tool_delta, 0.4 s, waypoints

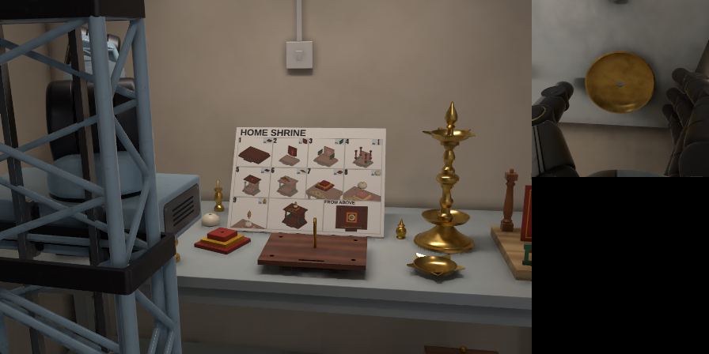R -596 475 1723, 0 100 0, -99 0 17, 137, tips 0 -81 176, 30 80 178, 0 79 178, -30 80 178. Camera 521, -1 25 97, 100 2 0

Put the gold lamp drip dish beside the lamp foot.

R499499505500500500502t500499500i500501500m500500500r500501500
